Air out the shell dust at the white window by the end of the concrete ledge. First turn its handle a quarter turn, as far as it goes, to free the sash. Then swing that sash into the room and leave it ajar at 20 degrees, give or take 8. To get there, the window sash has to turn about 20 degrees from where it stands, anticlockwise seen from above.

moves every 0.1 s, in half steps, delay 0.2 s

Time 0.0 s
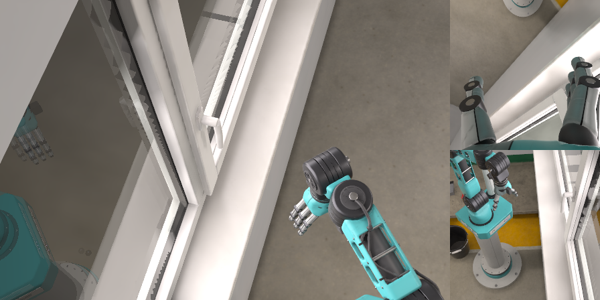C565 R525854372500600500411500454106t500436622i519562623m500562623r481562623

hold
R497498509504508502500t500501500i500499500m500499500r500499500
R490498524508522504500t500506502i500497501m500497501r500497501
R485496532509530506500t500501500i500499500m500499500r500499500
R482494534510532508500t500503501i500499500m500499500r500499500
R481494532511532509500t500509503i500495502m500495502r500495502
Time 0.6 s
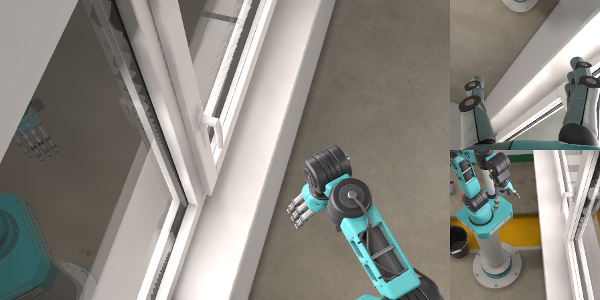C565 R523853376498600504407499464106t500439623i519561624m500561624r481561624

R481494532509532511500t500501499i500498499m500498499r500498499
R482492531508532512500t500499500i500501500m500501500r500501500
R482492534509532513500t500506502i500497501m500497501r500497501
R482492531507530514500t500499498i500499499m500499499r500499499
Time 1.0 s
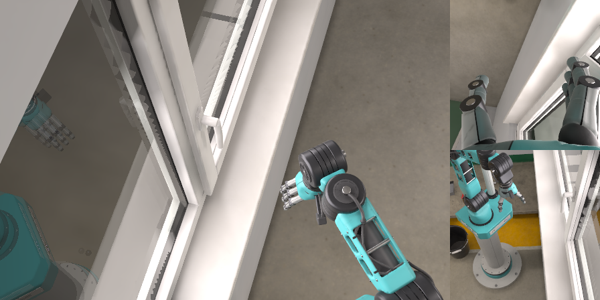C565 R519852383493599512401495487100t500443624i519557624m500557624r481557624

R481492529506530516500t500500498i500497499m500497499r500497499
R480492528504530517500t500499498i500499499m500499499r500499499
R479494526504530517500i500501500m500501500r500501500
R479494526504530517500t500508502i500496501m500496501r500496501
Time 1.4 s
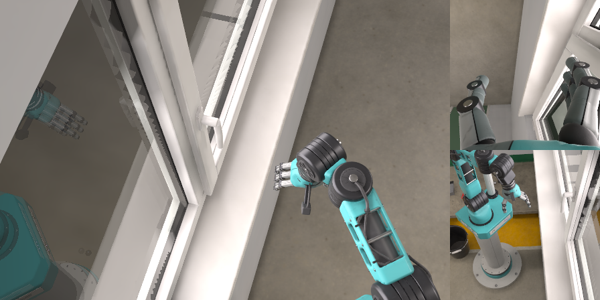C565 R514850390487597519402484510098t500443623i519556624m500556624r481556624

R479492526503530519500t500500499i500499500m500499500r500499500
R482490527502530521500t500502499i500497499m500497499r500497499
R482490524501530519500t500500499i500501499m500501499r500501499
R481490522499530520500t500508502i500497501m500497501r500497501
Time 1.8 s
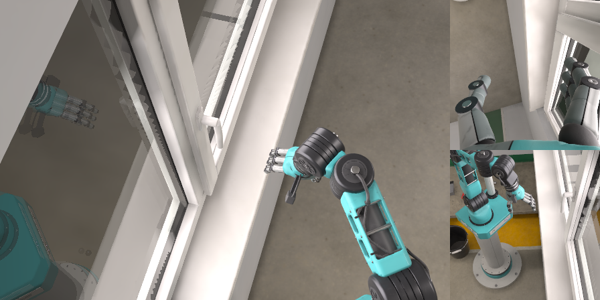C565 R510848396479594525410471531094t500446623i519554624m500554624r481554624

R480488521497528521500t500499500i500499500m500499500r500499500
R480490521497526521500t500502499i500496500m500496500r500496500
R480490521497526521500t500502500i500499500m500499500r500499500
R481488518496526522500t500511501i500495501m500495501r500495501
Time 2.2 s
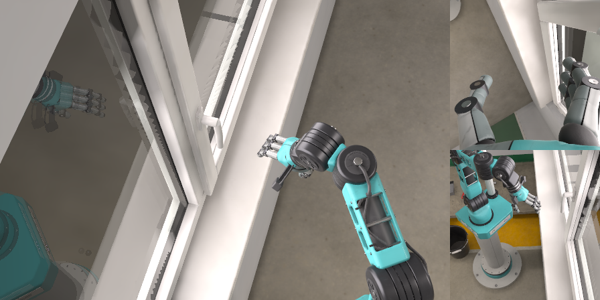C565 R505846401471591529424459551089t500448623i519552624m500552624r481552624

R482488517493526522500t500500499i500499499m500499499r500499499
R483488514491526523500t500501499i500497499m500497499r500497499
R483488514491526523500t500498499i500502499m500502499r500502499
R482488512491524523500t500506500i500497500m500497500r500497500
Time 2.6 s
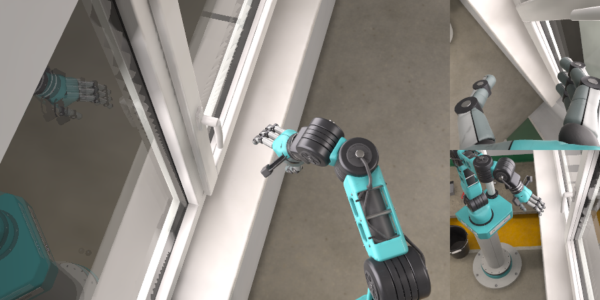C565 R501843404463587532443451566082t500452623i519549624m500549624r481549624

R483488511490524524500t500499499i500498500m500498500r500498500
R485488510488524522500t500502499i500496500m500496500r500496500
R482488509487522523500t500503500
R484488508487522523500t500511501i500494501m500494501r500494501
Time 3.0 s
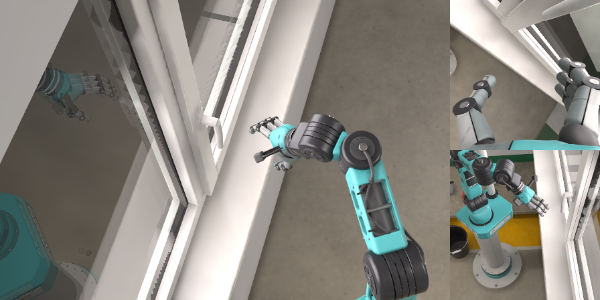C565 R497840407454582533466449579079t500453622i519547623m500547623r481547623

R486490507484522523500t500501500i500497500m500497500r500497500
R486490504484520523500i500499500m500499500r500499500
R487490506484518523500t500503500i500497500m500497500r500497500
R488488503481518522500t500498500i500499500m500499500r500499500
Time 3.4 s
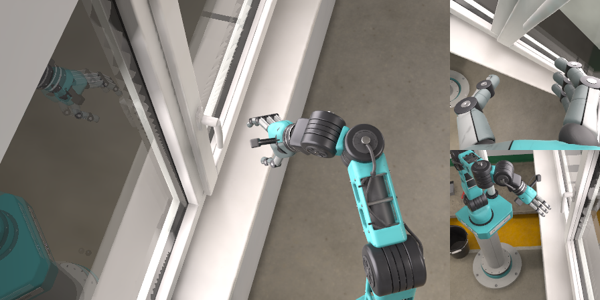C565 R493838409446578532488455589070t500458622i519542623m500542623r481542623

R485490503480518523500t500502500i500498500m500498500r500498500
R487490499478518522500t500502500
R489490498478518522500t500511499i500494500m500494500r500494500
R490490499478516522500t500502500i500497500m500497500r500497500
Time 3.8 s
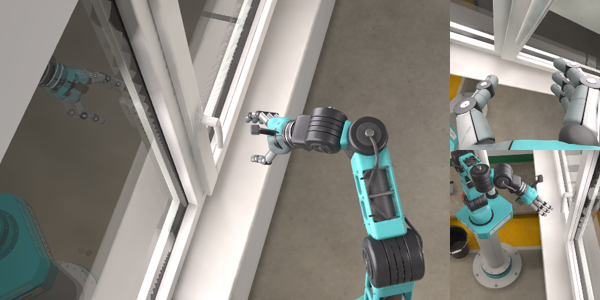C565 R490835409437572530508468594069t500457622i519541623m500541623r481541623

R491490497477516520500t500502500
R492490498476516518500t500507500i500495500m500495500r500496500
R492490496476514518500t500499500i500499500m500499500r500499500
R495494496481510515500t500502500i500497500m500497500r500497500
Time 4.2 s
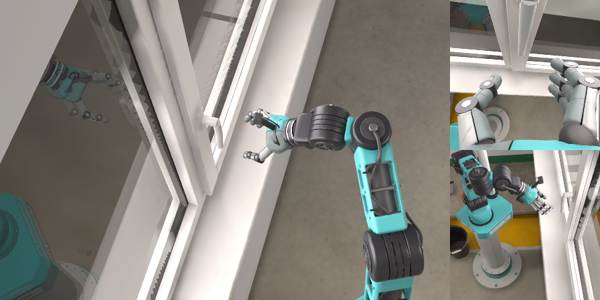C565 R488833408431567526524487596061t500462622i519538623m500538623r481538623

R498496497t500497500i500501500m500501500r500501500
hold
Rr500501500
Rt500500499i500500499m500500499
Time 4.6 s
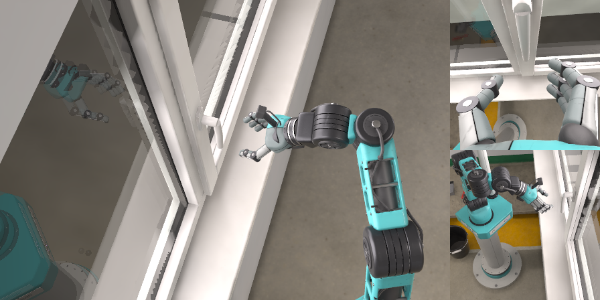C565 R487831408427564523530500595058t500463622i519536623m500536623r481536623

R492506503t500502500i500499500m500499500r500499500
R483512507t500506500i500497500m500497500r500497500
R474516508t500502500
R471520510t500505500i500497500m500497500
R469522511t500511498i500494499m500494499r500494499
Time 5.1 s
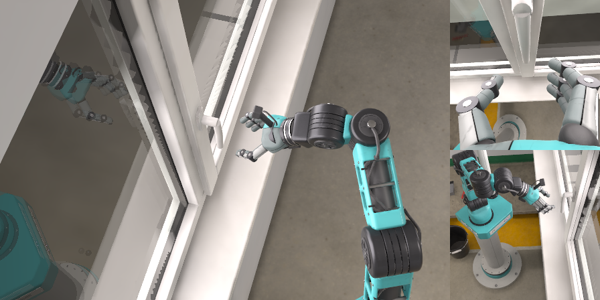C565 R484833409427564523530500596055t500465622i519535623m500535623r481535623

R469520511t500501500i500498500m500498500r500497500
R471518510t500502500i500499500m500499500
R471516507
R474514508
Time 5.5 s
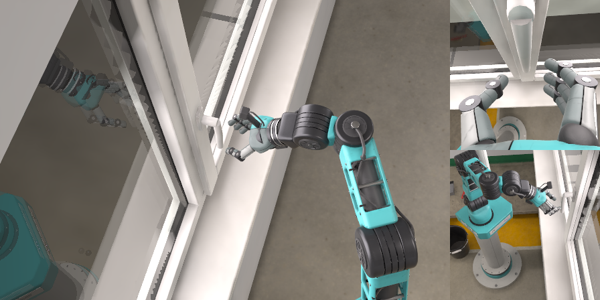C565 R477838411427564523530500596046t500470621i519531623m500531623r481531623

R478512507t500504500i500498500m500498500r500497500
R481512508t500502500r500498500
R483510504t500501500i500499500m500499500r500499500
R489506502t500508498i500496499m500496499r500496499
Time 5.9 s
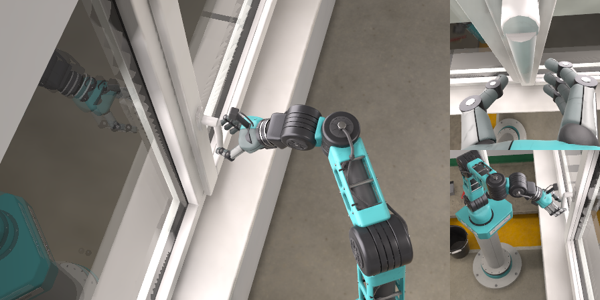C565 R472841412427564523530499596045t500471622i519531623m500531623r481530623

Rt500501500i500498500m500498500r500498500
R498500501t500502500
Rt500497501i500499501m500499501r500499501
Rt500499500i500500501m500500501
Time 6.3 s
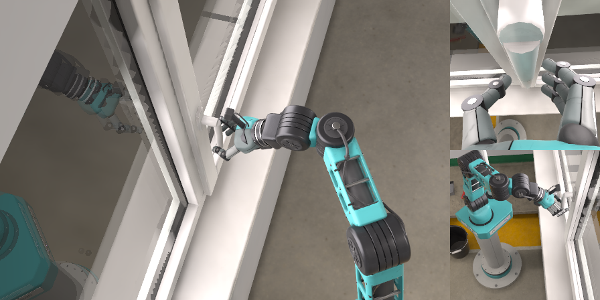C565 R470842413427564523530499595039t500474621i519528623m500528623r481528623

Rt500502500i500497500m500497500r500496500
R497498502t500501500i500499500m500499500r500499500
Rt500508499i500496499m500496499r500496499
Rt500501500i500498500m500498500
Rt500504500i500495500m500495500r500494500
Rt500504500i500495500m500495500
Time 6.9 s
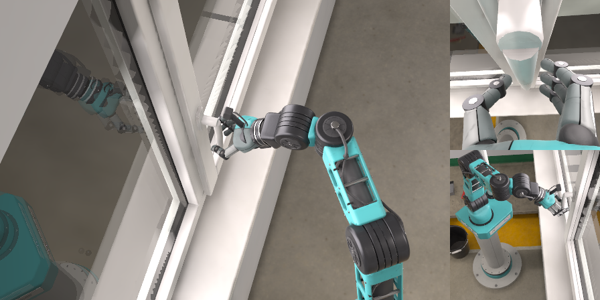C565 R470842413427564523530499595034t500477621i519525623m500525623r481525623

Ri500495500m500495500r500495500
Rt500504500i500495500m500495500r500495500
Rt500504500i500495500m500495500r500495500
Rt500504500i500495500m500495500r500495500
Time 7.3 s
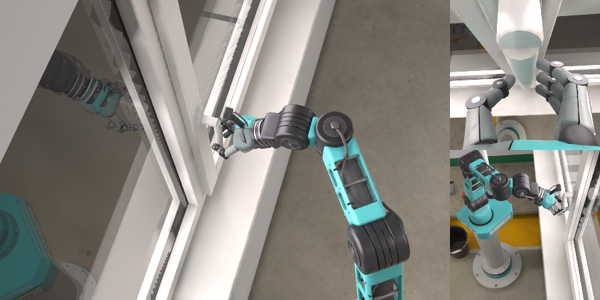C565 R470842413427564523530499595025t500480621i519520623m500520623r481519623

Rt500504500i500495500m500495500r500495500
Rt500504500i500495500m500495500r500495500
Rt500504500i500495500m500495500r500495500
Rt500504501i500495500m500500499r500495500
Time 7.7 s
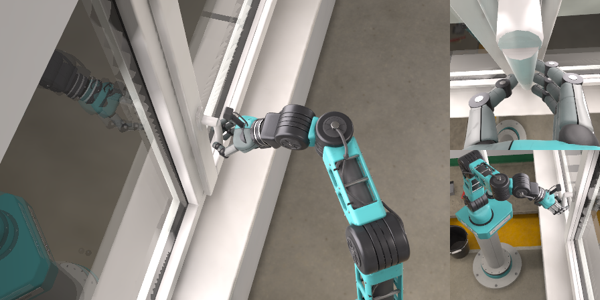C565 R470842413427564523530499595016t500484621i519515623m500515623r481513623

Rt500499500i500495500m500501499r500499499
Ri500495500r500500499
Ri500495500
Ri500495500
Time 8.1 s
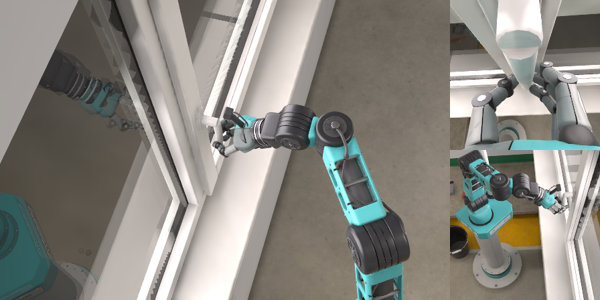C565 R470842413427564523530499595016t500485622i519509623m500516623r481511624

Rt500506498i500498499m500498500r500497499
Rt500512495i500496497m500494498r500494498
Rt500511496i500497498m500495499
Rt500511496i500496498m500494498r500493498
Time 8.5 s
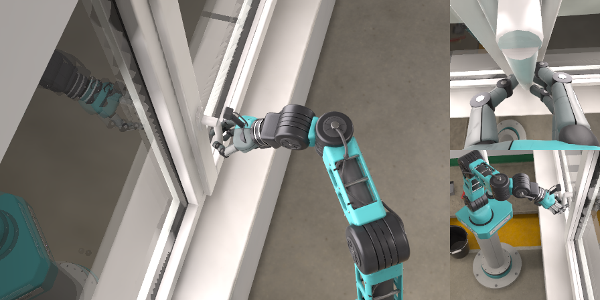C565 R470842413427564523530499595015t500486621i519505623m500515623r481511623

Rt500513494i500496498m500493497r500492497
Rt500514494m500492497r500491497
Rt500515493i500495498m500491497r500490496
hold
Rt500518491i500494497m500490496r500488495
R501500502502500499500t500520490i500493497m500488496r500487495
R502500506508500497500
R504498509514500496500t500520489
R504498514517502496500
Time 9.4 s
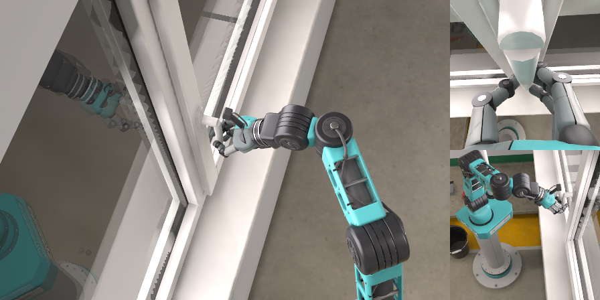C565 R469842413427565524529498596011t500488621i519502621m500514622r481510623

R507498517517502496500
R506498520518502495500i500496498m500492497r500492497
R508498523518502495500i500494496r500493496
R511498527518504495500t500525488i500495497m500493497
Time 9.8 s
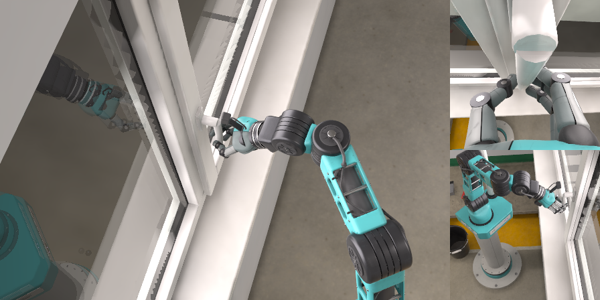C565 R470841414429564531528486595012t500484621i519501621m500511622r481505621

R509500525514504496500i500495497r500496498
R507500522
hold
R508500519503504501500
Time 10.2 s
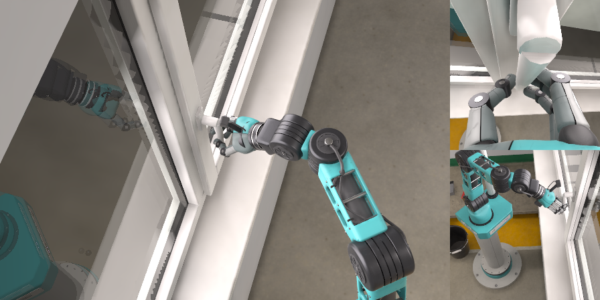C565 R470841416431563537527475593012t500483622i519500620m500509622r481503620

R507500517
hold
hold
hold
hold
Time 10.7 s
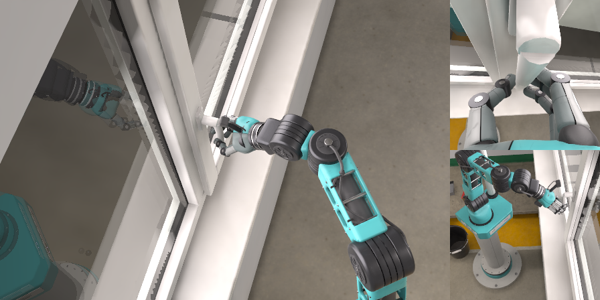C565 R470841416432563538527474593012t500483622i519500620m500509622r481503620

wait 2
R508498519
R508498523503504501500
R509498525504504499500
R509498525
R508498523504504502500
R508498523504504502500
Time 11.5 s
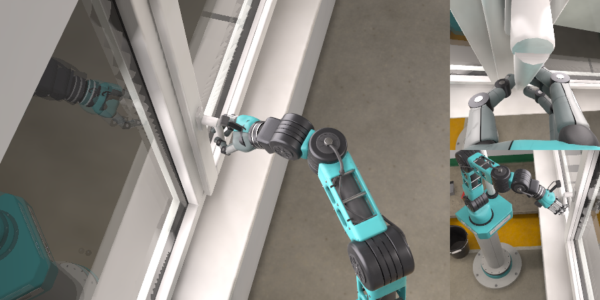C565 R471841417432563538527473592012t500482622i519499620m500509621r481503620

hold
hold
hold
R508498523506502498500
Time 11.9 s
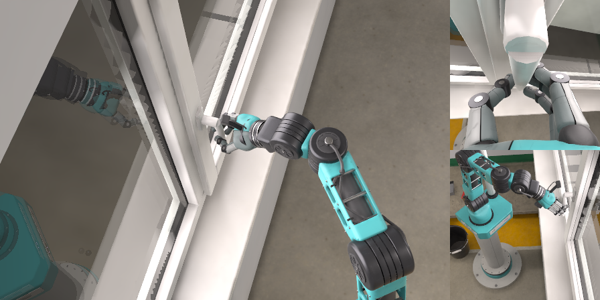C565 R471841418432562539527472592012t500482622i519499620m500508621r481503620

R511496527512502497500
R511494527515504497500
R512492528517504496500
R512492528517504496500
R512490528518504498500
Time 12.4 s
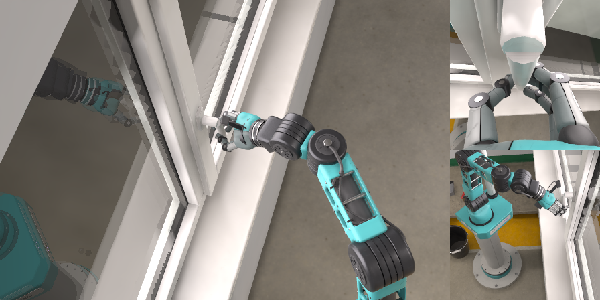C565 R471840419433561543526466590012t500482622i519499620m500508621r481503620

R512488528519504497500
R509486528518504495500
R509486525518504495500
R509484525519504497500
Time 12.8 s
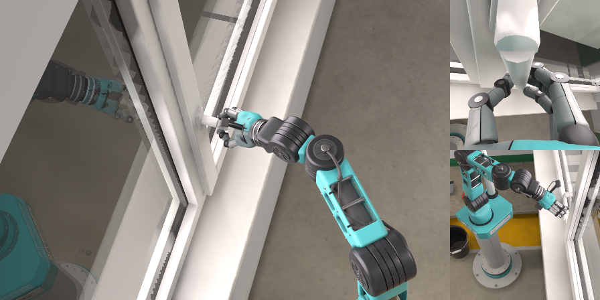C565 R472839422435558550525454585012t500481622i519499620m500508621r481503620

R509484525519504497500
R510484522519504497500
R510482522519504497500
R510482522518502498500
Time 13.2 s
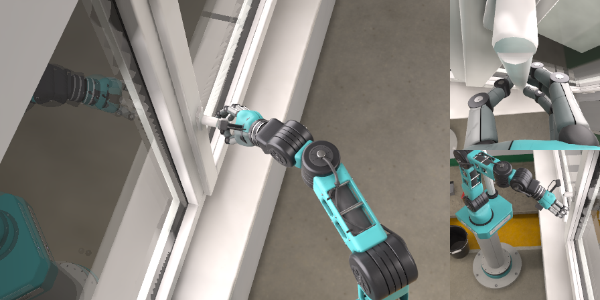C565 R473838424438554557523443579012t500481622i519498620m500508621r481502620

R510482522518502498500
R510480522521504498500
R508478523522504497500
R507478522519502497500
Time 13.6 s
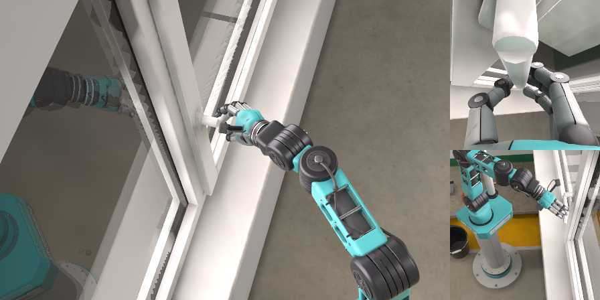C565 R473836425439550562520434572012t500481622i519498620m500507621r481502620

R508478519519502497500
R508478519519502497500
R507480517
R507482514507502503500
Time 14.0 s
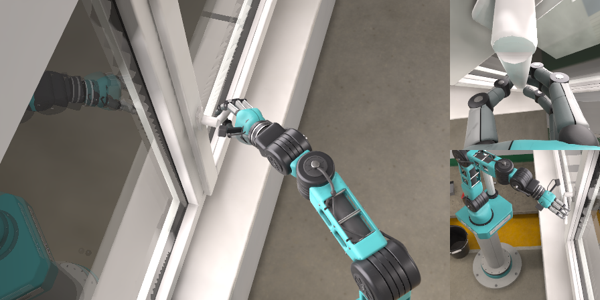C565 R474835427441544568518425563012t500481622i519498619m500507621r481502620

R506484513
hold
R506484513
R507480514510502501500
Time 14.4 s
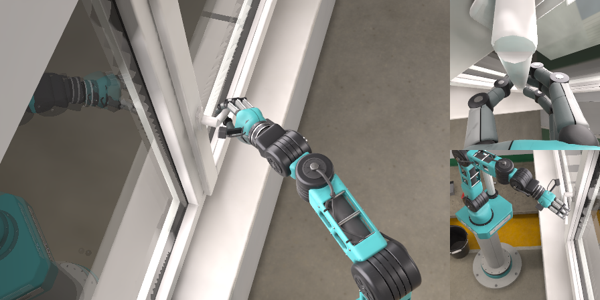C565 R474834428442542570517422560012t500481622i519498619m500507621r481502620

R506476516518502498500
R506474516521502498500
R506474516521502498500
R506472516521502498500
R506470516521502498500
